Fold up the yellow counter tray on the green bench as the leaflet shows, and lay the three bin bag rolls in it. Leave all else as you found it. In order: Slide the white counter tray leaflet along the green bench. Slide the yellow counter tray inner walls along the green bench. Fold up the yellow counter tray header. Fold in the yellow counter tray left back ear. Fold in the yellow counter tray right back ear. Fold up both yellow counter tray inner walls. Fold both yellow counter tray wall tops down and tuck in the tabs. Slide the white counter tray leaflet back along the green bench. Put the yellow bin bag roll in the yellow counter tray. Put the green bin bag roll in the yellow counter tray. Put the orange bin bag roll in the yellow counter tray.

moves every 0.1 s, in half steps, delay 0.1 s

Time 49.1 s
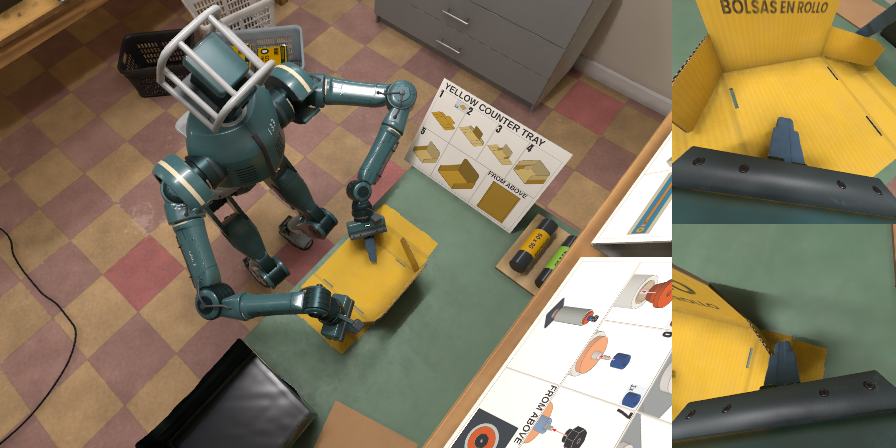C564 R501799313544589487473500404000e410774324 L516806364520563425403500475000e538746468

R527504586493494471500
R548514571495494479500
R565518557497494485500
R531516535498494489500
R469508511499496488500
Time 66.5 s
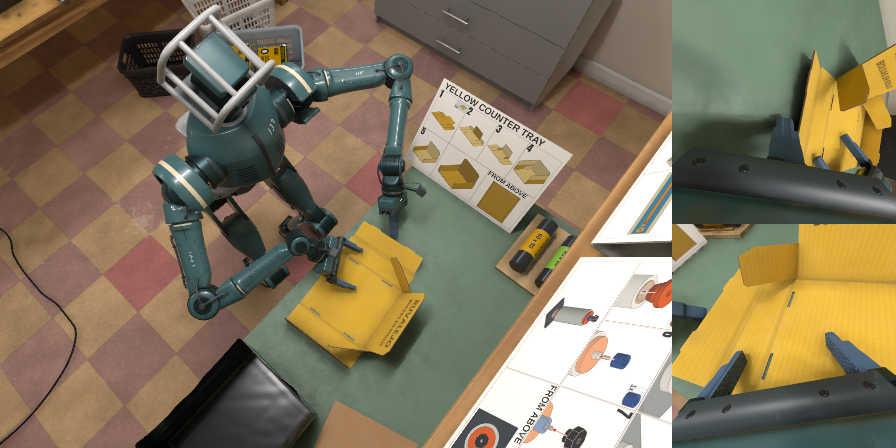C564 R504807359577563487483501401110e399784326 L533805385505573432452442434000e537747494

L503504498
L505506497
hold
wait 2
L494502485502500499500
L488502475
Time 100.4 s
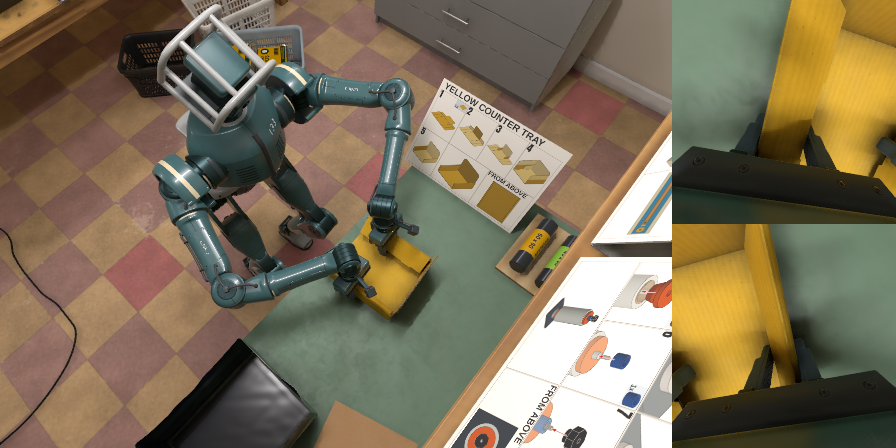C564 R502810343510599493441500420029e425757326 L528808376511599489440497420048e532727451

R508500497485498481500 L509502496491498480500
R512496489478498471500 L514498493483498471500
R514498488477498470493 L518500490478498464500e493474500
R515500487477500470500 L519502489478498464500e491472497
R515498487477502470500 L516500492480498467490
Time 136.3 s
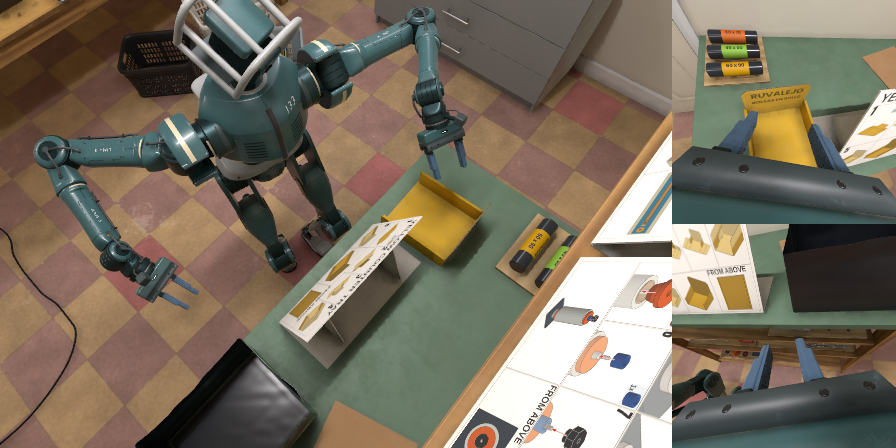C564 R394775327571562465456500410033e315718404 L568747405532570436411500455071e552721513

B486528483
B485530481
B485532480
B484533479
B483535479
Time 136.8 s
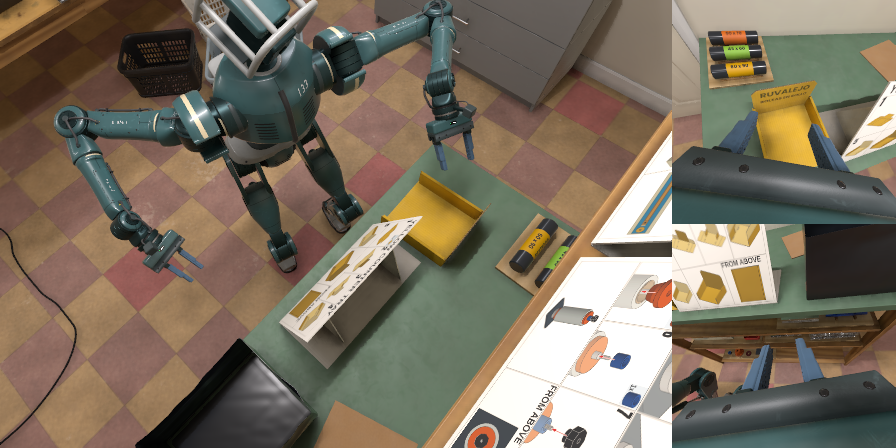C564 R395775346568562461450500414033e321718427 L573747411528570434408500461071e565721520

B482537477
B482538477
B481538476
B481539476
B480540475
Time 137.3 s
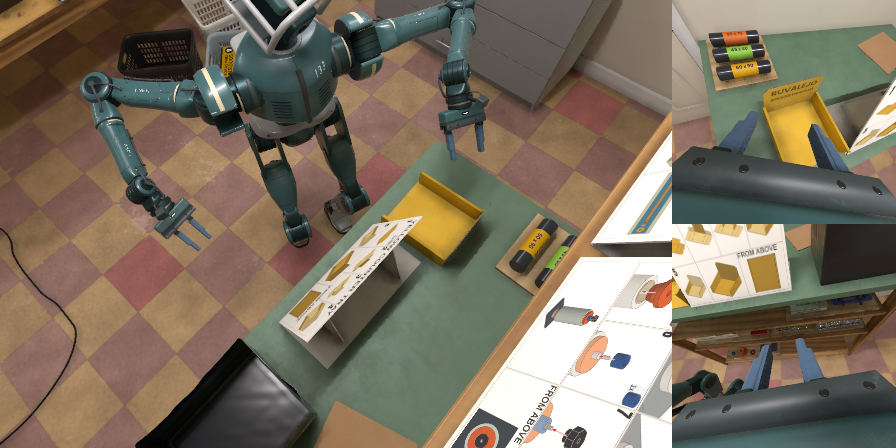C564 R397775369565562455442500418033e331718455 L581747418522570432405500470071e581721528

B480541475
B480541475
B481541475
B481541475
B481540475
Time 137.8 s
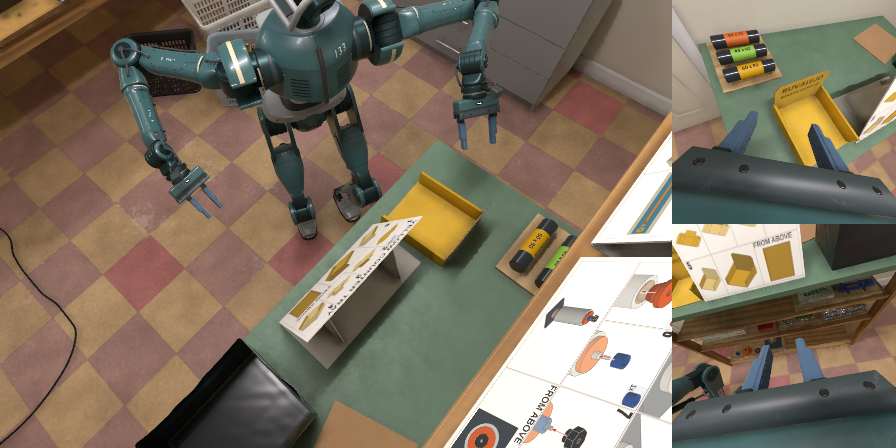C564 R402775394560561449435500424033e344718486 L590747426515570430402500479071e600721535

B480541475
B480540476
B481539477
B482538477
B483536477
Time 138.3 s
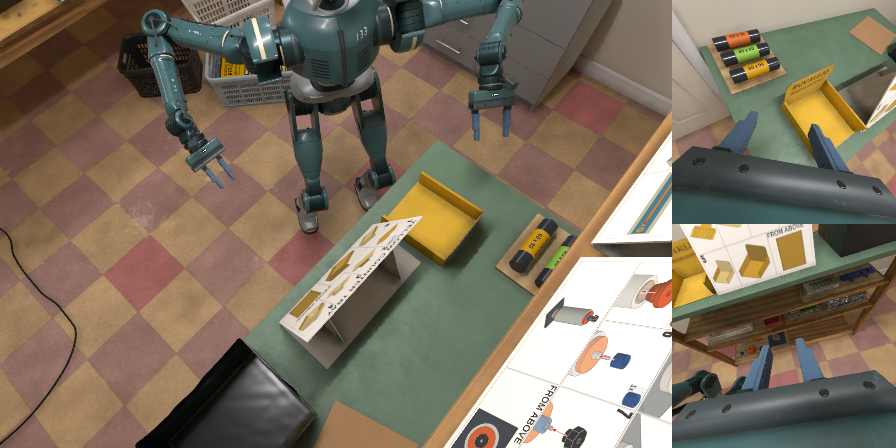C564 R409775417555561444428500430033e360718515 L599747432509570429401500488071e620721540

B483535478
B483534479
B484533480
B485531481
B486529482
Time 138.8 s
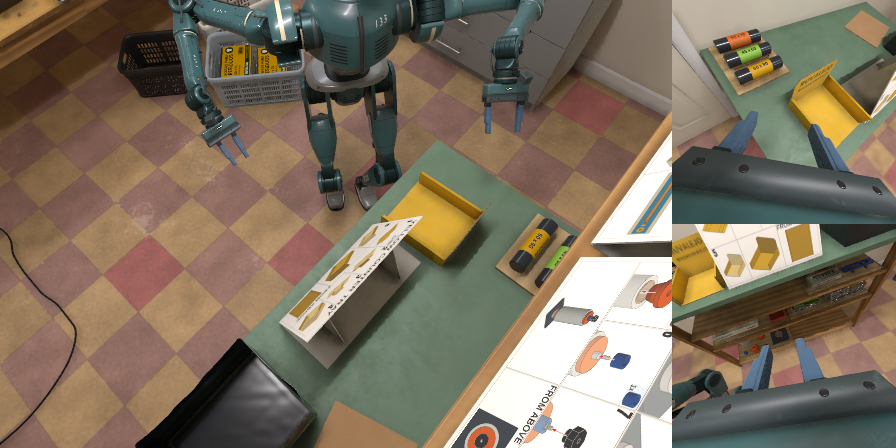C564 R417775437550562439423500436033e376718539 L607747437503570429400500496071e637721542

B486527483
B487525484
B489523486
B490520488
B491518489
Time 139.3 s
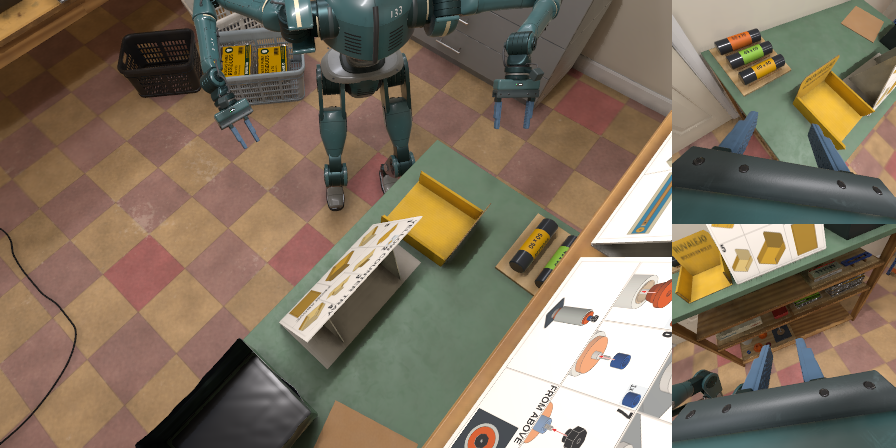C564 R424775451547562437419500441033e389718556 L614747440499570429400500501071e650721543

B492516490
B494514491
B495511493
B496507495
B497505497
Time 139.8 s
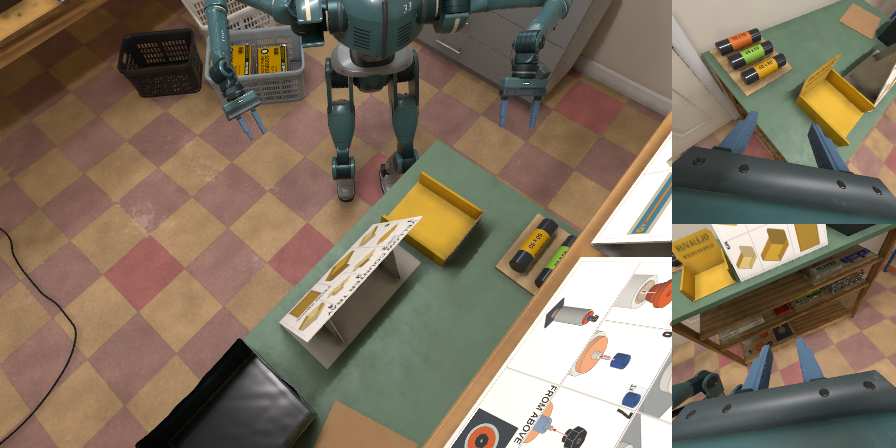C564 R428775459545562435417500444033e397718565 L617747441497570429400500505071e657721543

hold
B499503497
B498506491
B497512481
B496519471
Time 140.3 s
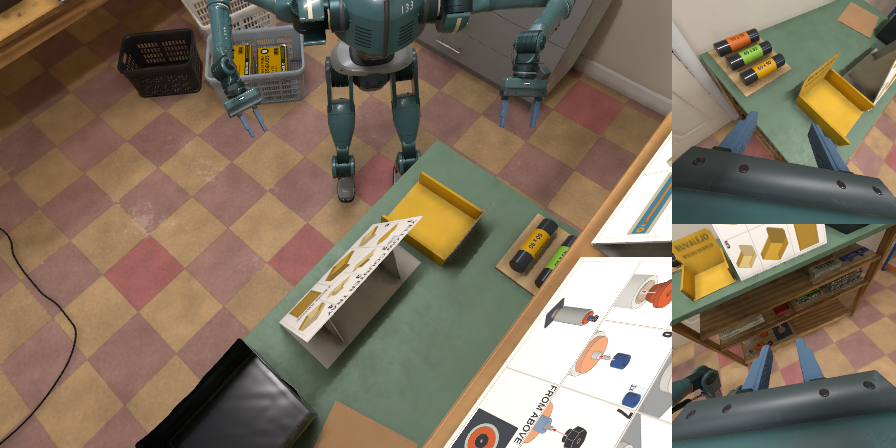C564 R428775462543562434416501445033e400718568 L617747440495570429400500507071e660721542

B495525463
B494529456
B493532451
B493534447
B493536446
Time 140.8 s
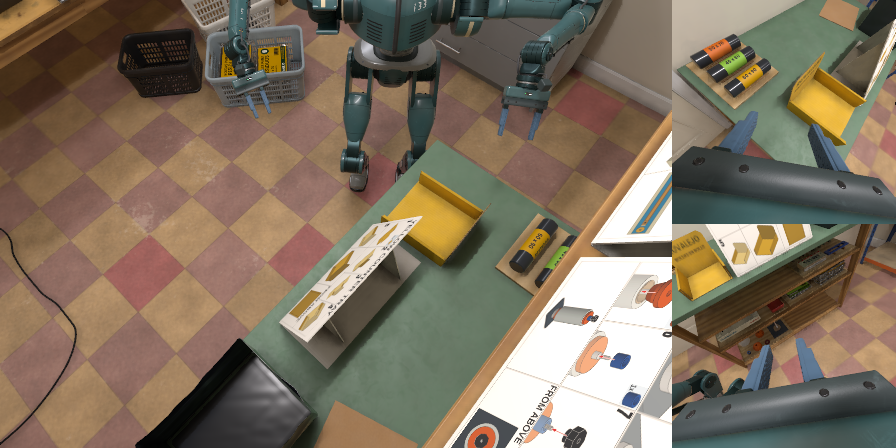C564 R431775482532562428409500459033e417718589 L614747431484570431403500522071e671721527

B493536446
B493534448
B494531451
B494528456
B495524463
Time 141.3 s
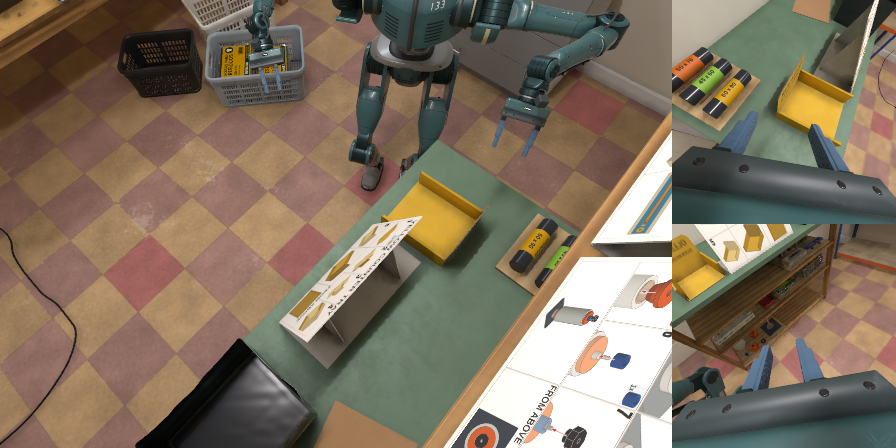C564 R438775506518561423403500478033e446718614 L608747420471570435409500541071e682721502

B496519471
B497513480
B499506490
hold
B500500499
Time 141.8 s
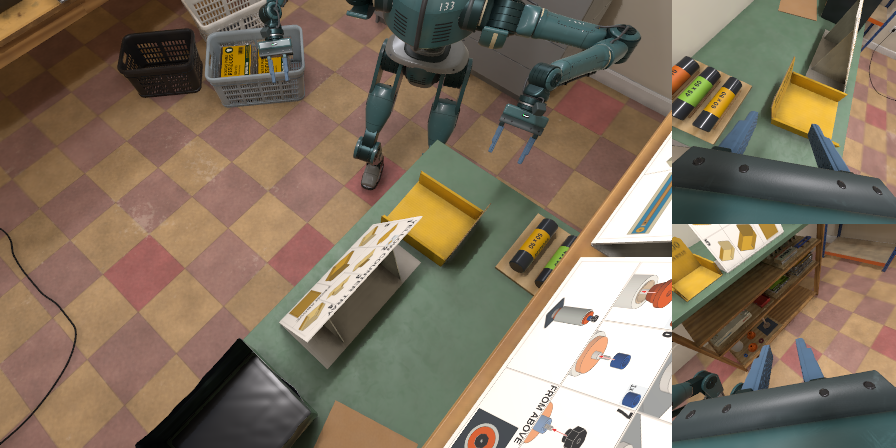C564 R442775515512562422401500486033e462718624 L605747416466570438412500548071e686721490

B499502498
B499503496
B499504494
B499505492
B498506491
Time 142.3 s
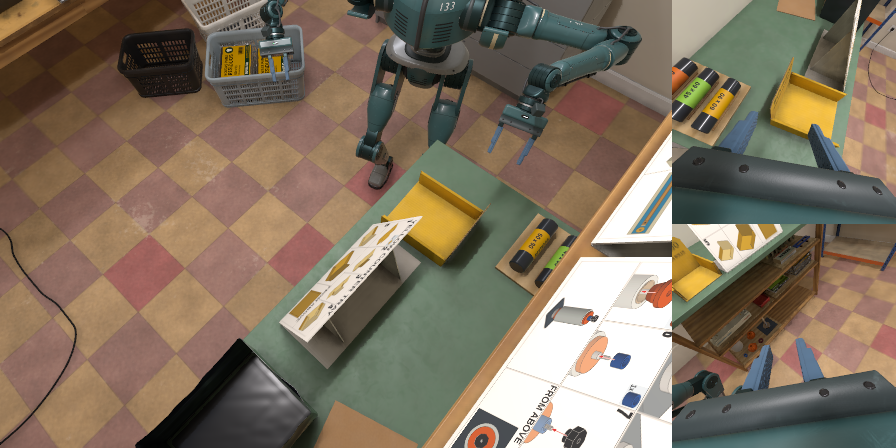C564 R443775516511562422401500487033e463718625 L604747415465570438413500549071e686721488

B498506491
B498507490
B499508489
B498508487
B498508486
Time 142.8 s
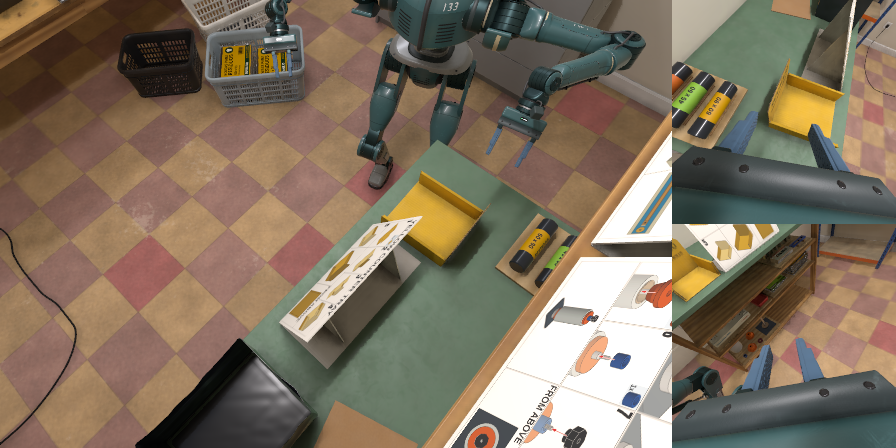C564 R445775520508562422400500491033e470718628 L602747413463570439415500553071e687721484

B498509485
B498510485
B497510485
B497510485
B498510484
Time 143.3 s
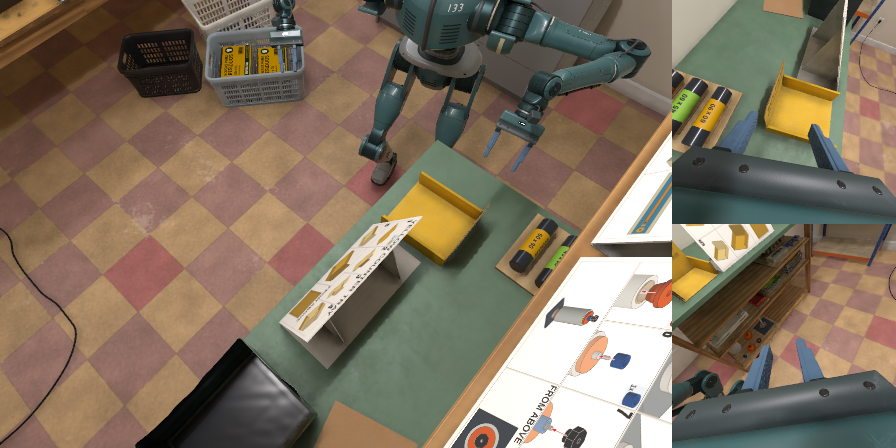C564 R449775527503562421400500496033e479718632 L600747411459570442418500557071e688721476

B498511483
B498511483
B497511484
B497510484
B498510485
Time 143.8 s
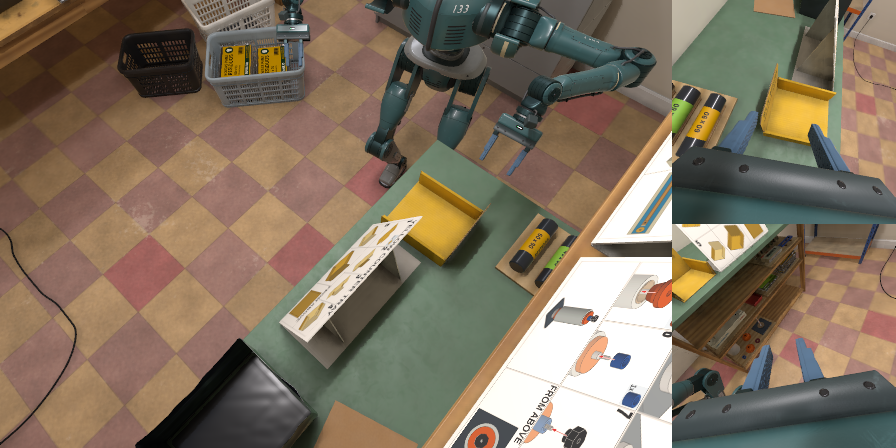C564 R453775533498562421400500502033e490718637 L597747408456570444422500562071e689721468

B498510485
B498510485
B498509486
B498508487
B498508488
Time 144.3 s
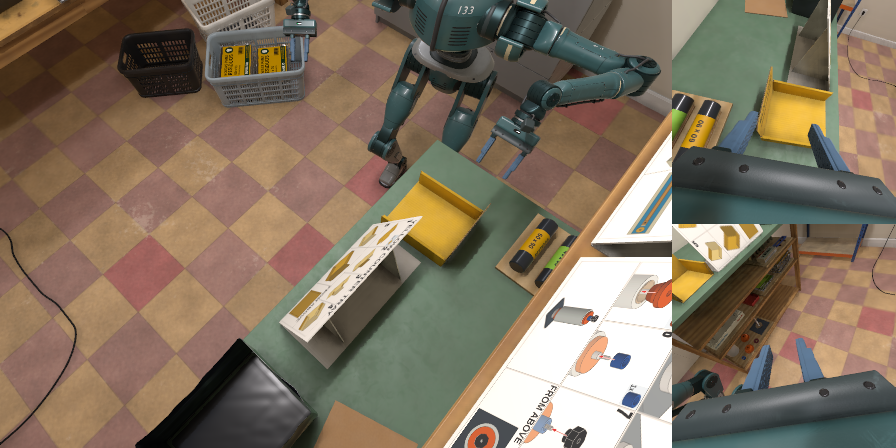C564 R457775538494562421400500508033e500718640 L594747406453570447425500566071e690721460

B498508488
B498507490
B498505491
B499505492
B499504493
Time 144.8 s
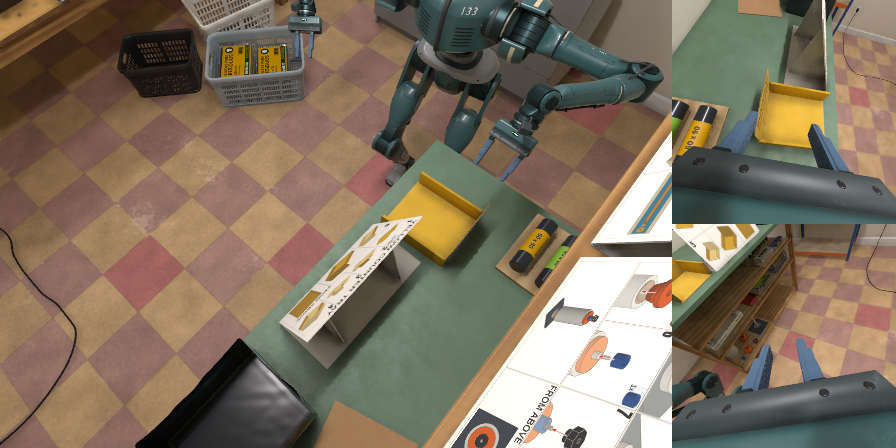C564 R461775542491562422401500512033e508718642 L592747404451570449428500569071e690721455

B499503495
B499502497
B500502498
hold
hold
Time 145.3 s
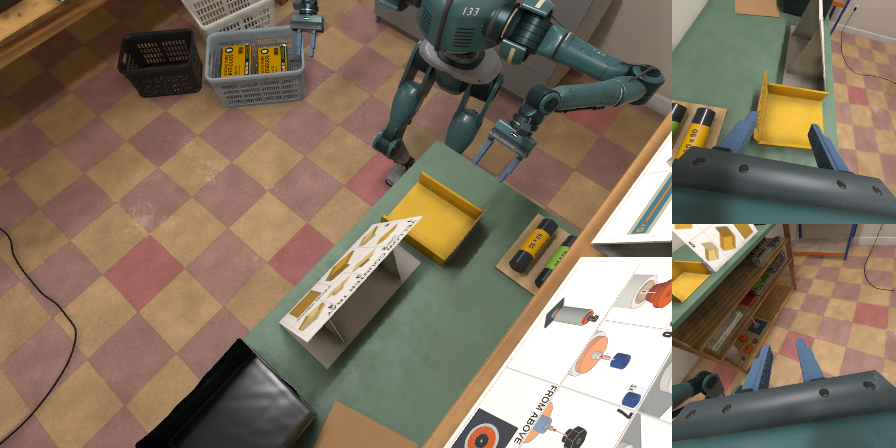C564 R462775544490562422401500513033e511718643 L591747404450570449429500570071e690721453

hold
hold
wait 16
E503501
E518503
E541508
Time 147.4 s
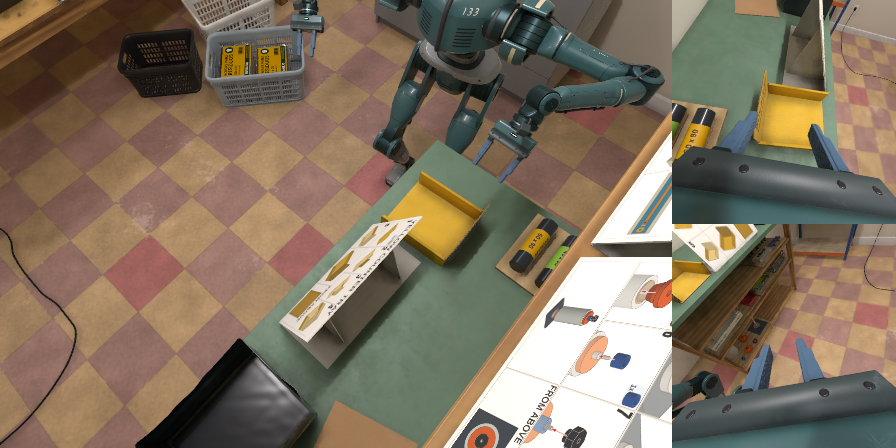C564 R462775543490562422401500513033e511718643 L591747404450570449429500570071e690721452

E560511
E561512
E543508
hold
hold
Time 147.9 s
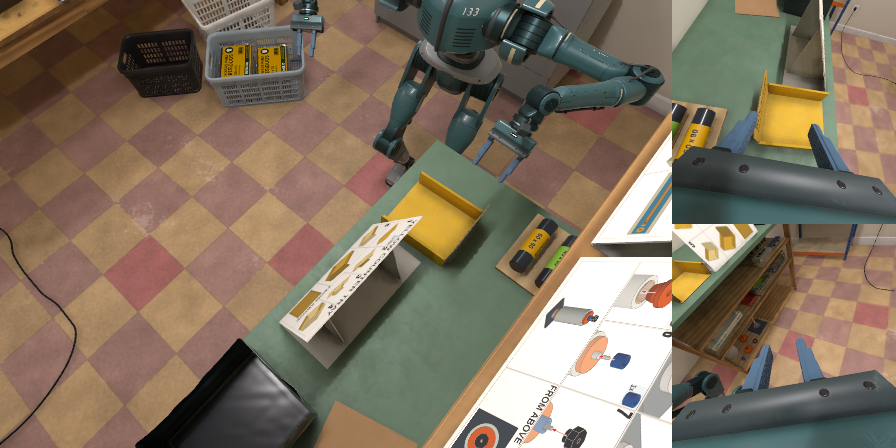C564 R462775543490562422401500513033e511718643 L591747404450570449429500570071e690721452

hold
hold
hold
hold
L539522471504498496500
L578544444506496494500
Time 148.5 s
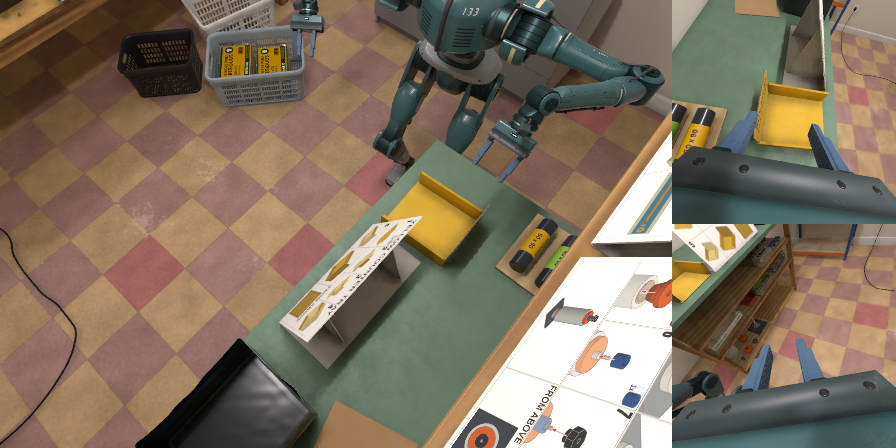C564 R462775543490562422401500513033e511718643 L592748403450571450429500570071e690721452

L592558434508496494500
L588562438506496494500
L582566440506496492500
L582570442506496492500
L578576446506496492500
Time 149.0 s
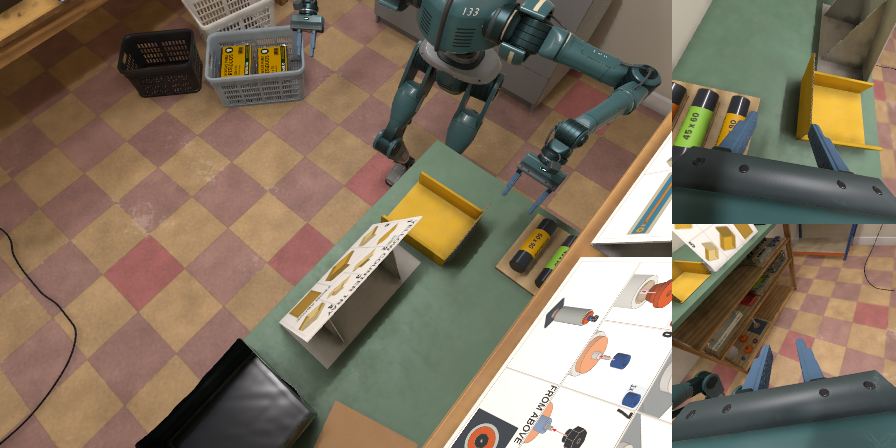C564 R462775543490562422401500513033e511718643 L615764386456577453427500568071e695729461

L573582450506496494500
L565580454504496494500e496484490
L557578460504496494500e492482486
L541560471e492484484
L527540481502498498500e492486486
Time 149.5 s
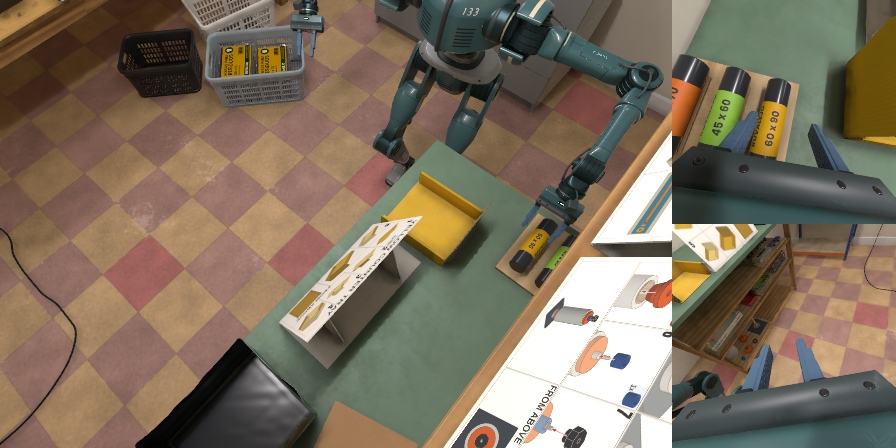C564 R462775543490562422401500513033e511718643 L632785374462581456424500566071e695727460

L514520490
L504506496
hold
hold
L498524498500502500500
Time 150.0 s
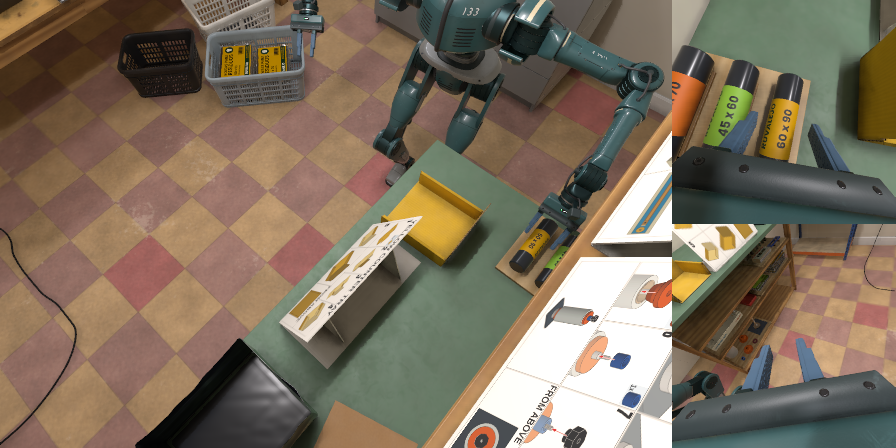C564 R462775543490562422401500513033e511718643 L635789372462582456424500565071e694725458

L498548496500504500500
L500554496
L502544500
L502536502
L500528500
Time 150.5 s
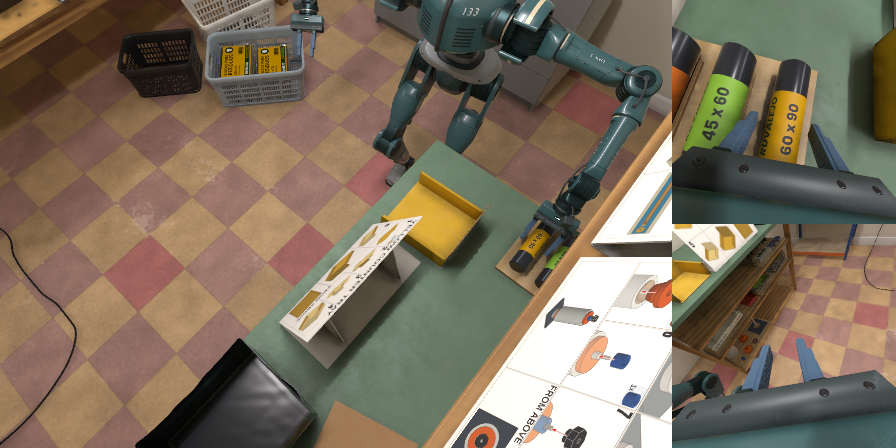C564 R462775543490562422401500513033e511718643 L635800372462582457425500566071e691724454

L500516500
hold
hold
L500498500500500500460
L500498500500502500460
L500500500500502500460
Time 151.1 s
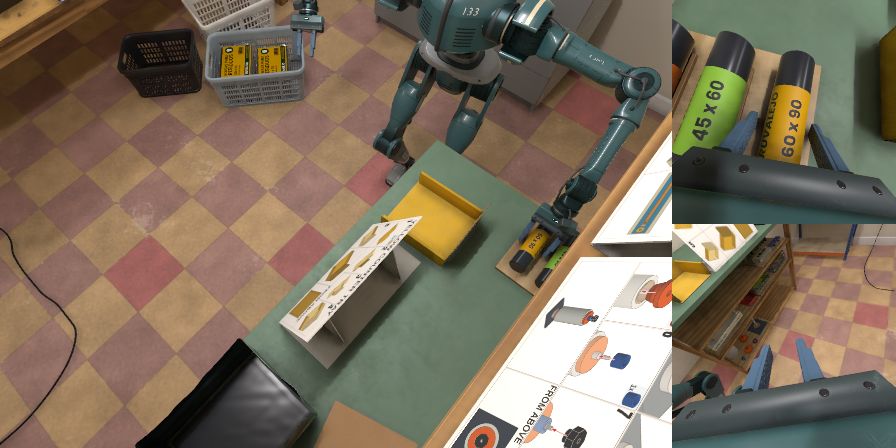C564 R462775543490562422401500513033e511718643 L635803372462582457425500566070e690724453

L500500500500500500460
L500500500500500500460
L500500498500500500490
L500500498500498500490
L500500498498498500490
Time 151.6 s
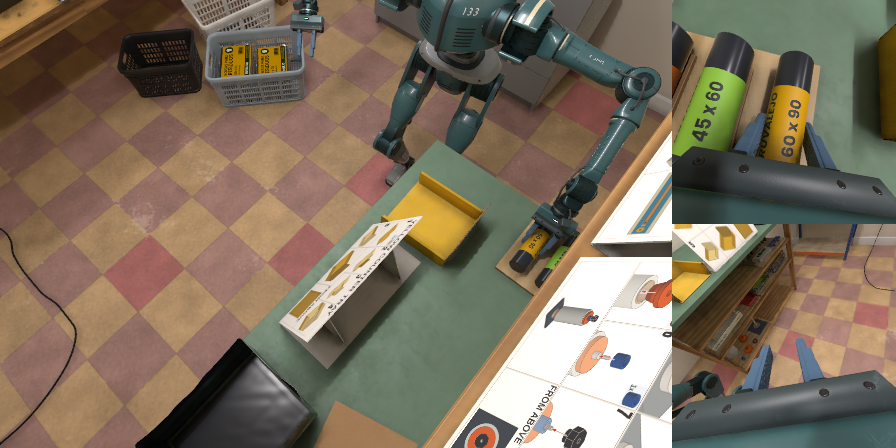C564 R462775543490562422401500513033e511718643 L635802372461582457426500567049e690724453

hold
L502500500500500500500
L502498500
L500488500
L500472500
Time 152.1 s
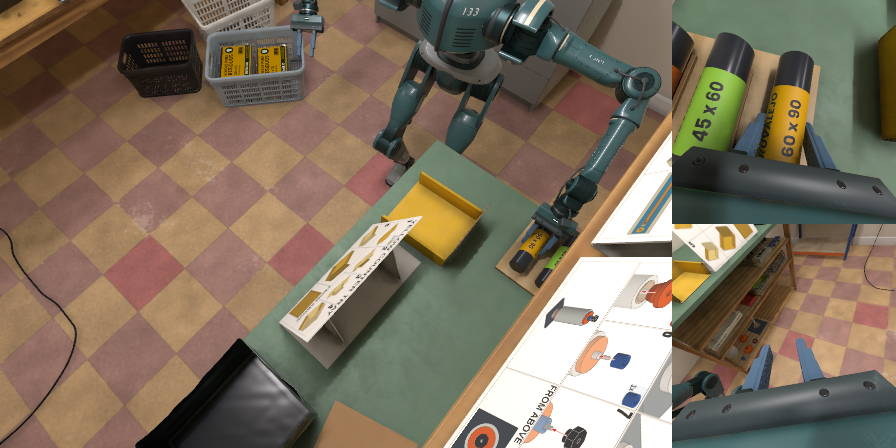C564 R462775543490562422401500513033e511718643 L635802372461582457426500567049e690724453

L496450502
L490428504500498500500
L480412509500490502500
L468406517502482502500
L449410527502468502500
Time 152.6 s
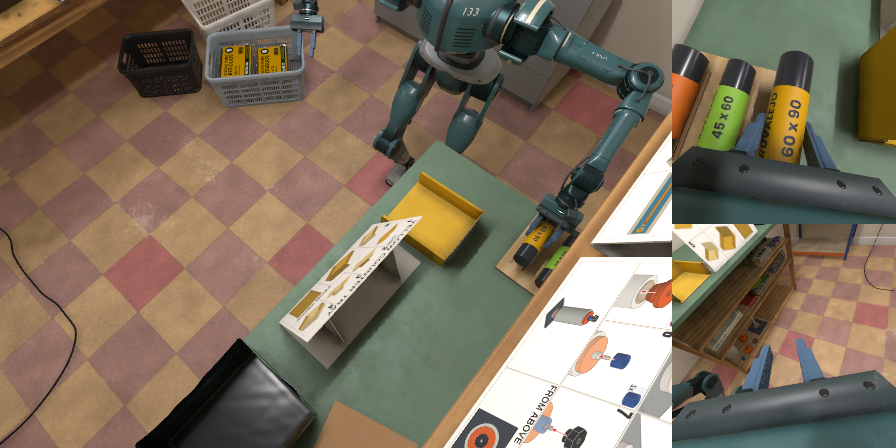C564 R462775543490562422401500513033e511718643 L633788373463582456423500564049e693724458

L435416530502454502500
L425428534502444504500
L417448534500438504500
L409462534500432506500
L397472531500426506500
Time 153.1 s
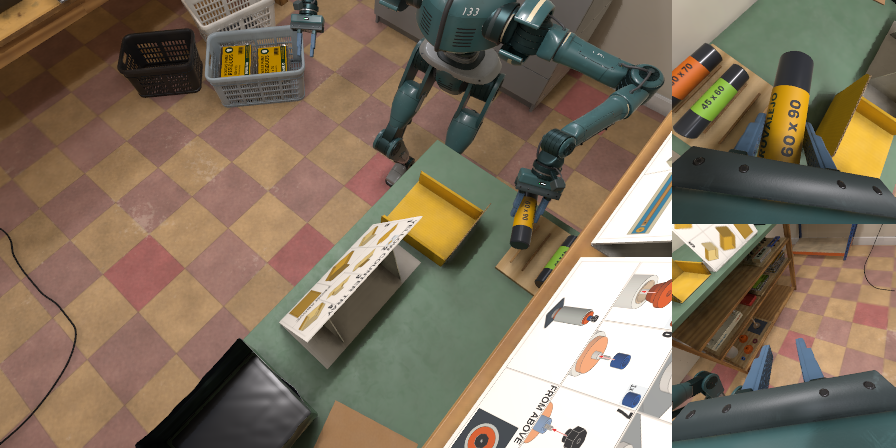C564 R462775543490562422401500513033e511718643 L616768381483582445403498526049e689721451

L385482527502422506500
L373492519500422506500
L366500510500426506500e302472429
L364506506498432504500e299486456
L368510506496438504500e308502483
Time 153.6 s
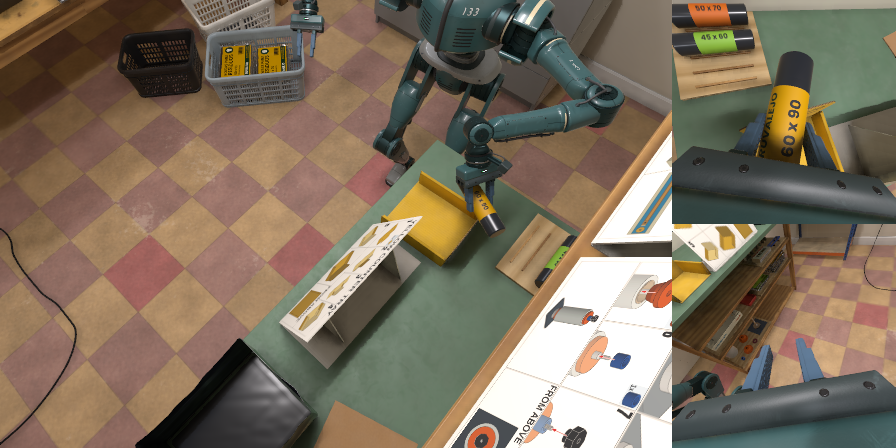C564 R462775543490562422401500513033e511718643 L585764386519582446410493457049e648711427

L388518507496452504500e346510504
L412528506498468504500
L438548500498480502500
L454562499498488502500
L474558497
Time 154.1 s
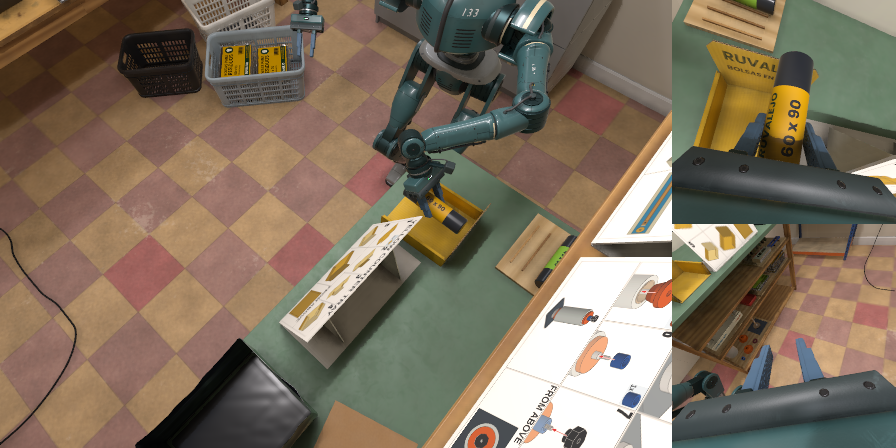C564 R462775543490562422401500513033e511718643 L558771388538581456434490425049e609715427

L486542498500500500500
L496522498500500500500
hold
hold
L500498500
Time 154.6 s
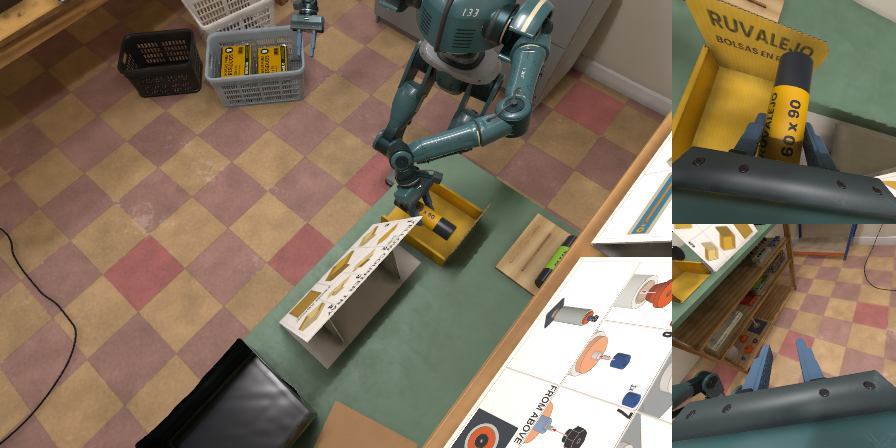C564 R462775543490562422401500513033e511718643 L554781387539581457436490424049e604721429

L498504500
L498540498498500502500
L498576498496500502500
L498586498494502502500
L498576500496502504500
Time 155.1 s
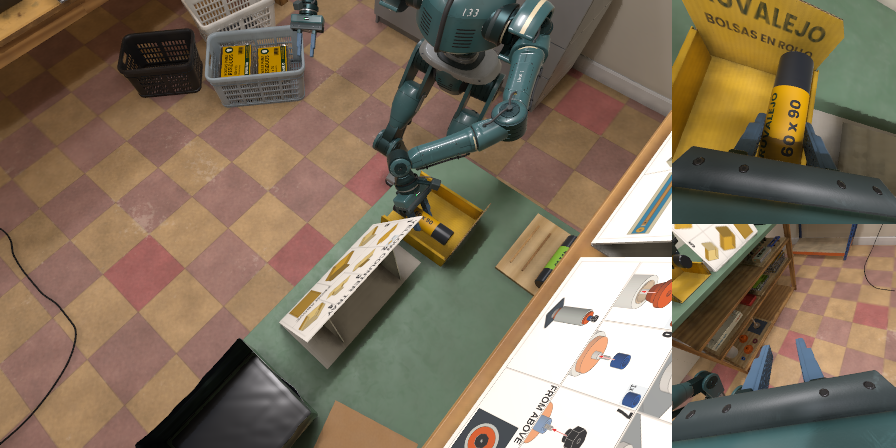C564 R462775543490562422401500513033e511718643 L553791386538581455436488424049e603725429

L500556500
L500538500
L500524502498500500500
L500514502
hold
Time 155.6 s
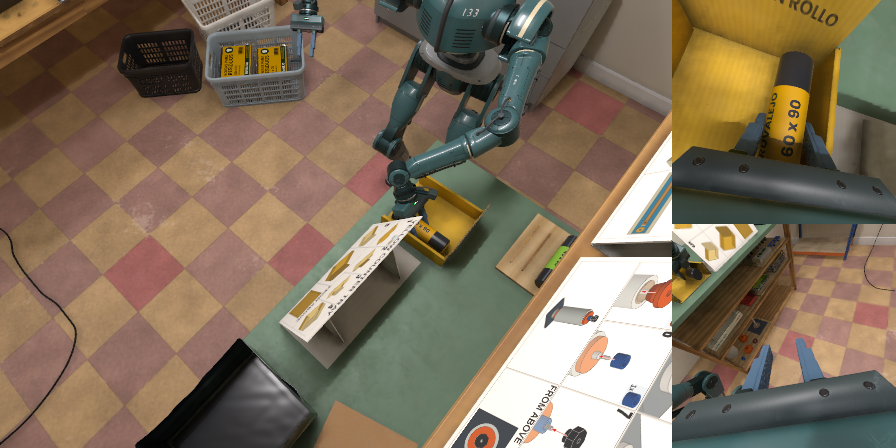C564 R462775543490562422401500513033e511718643 L553804386537581454436485424049e601733430

L500500500
hold
hold
L500500500500500500514
L500500500500500500507
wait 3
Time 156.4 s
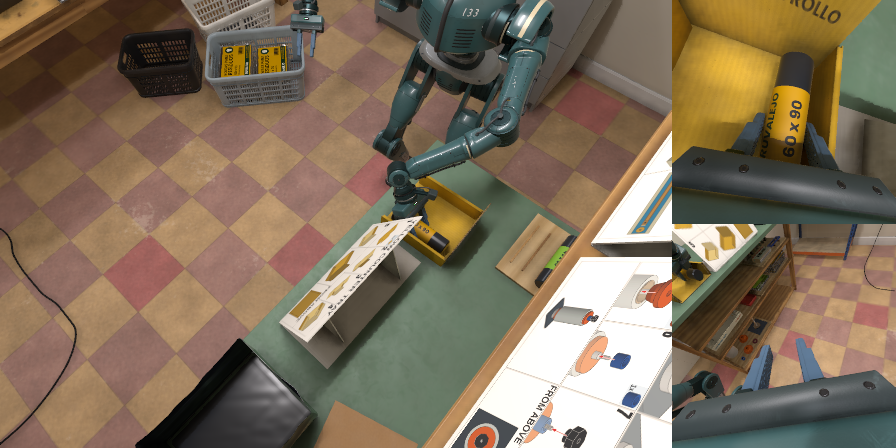C564 R462775543490562422401500513033e511718643 L554804386537581454436485424057e601734431

hold
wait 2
L500486500
L500464500
L502440502502500498500
L506424508506500496500
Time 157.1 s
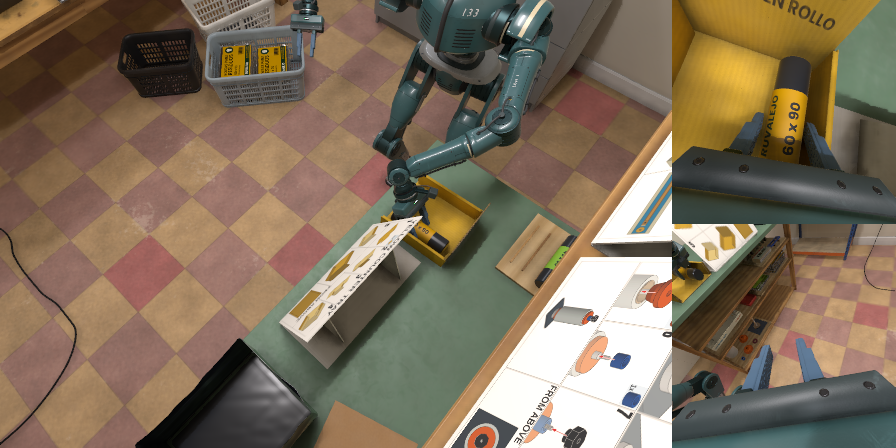C564 R462775543490562422401500513033e511718643 L553801386537581453436485424056e602732430

L512406508508502494500
L518394500504506496500
L528398491500514498500
L546416485500526500500
L579440480502538500500e622448485
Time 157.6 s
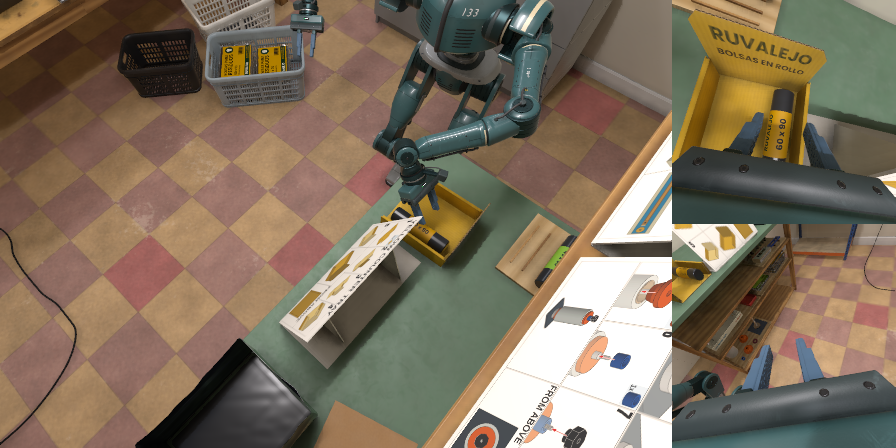C564 R462775543490562422401500513033e511718643 L557776387536581454432490428056e610718427

L621462479502552498500e666458495
L651476478502564496500e702478516
L657486480502568494500
L653494476502568494500
L643508468500568494500
